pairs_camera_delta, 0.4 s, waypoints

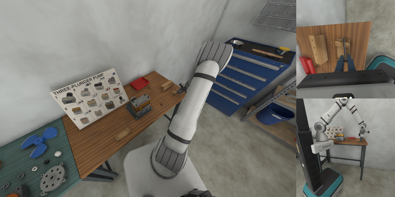R 285 -63 906, -33 33 88, 63 77 -5, 11. Base. Head -20 49. Camera 1484, 0 -66 -75

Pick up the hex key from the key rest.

position x=-6 y=+5 z=+22
